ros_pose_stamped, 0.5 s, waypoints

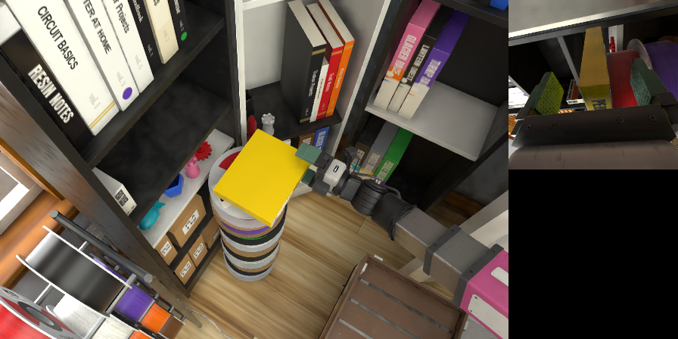R 698 -229 678, 100 0 0, 0 -1 -100, 94. Camera 548 228 1534, 24 -39 -89, -85 -53 0
pose: {position: {x: 0.6978, y: -0.2291, z: 0.6784}, orientation: {x: -0.502, y: 0.498, z: -0.502, w: 0.498}}
gripper: {position: 0.0940}

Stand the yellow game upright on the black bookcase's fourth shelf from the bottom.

pose: {position: {x: 0.6971, y: -0.2292, z: 0.6779}, orientation: {x: -0.502, y: 0.498, z: -0.502, w: 0.499}}
gripper: {position: 0.0540}
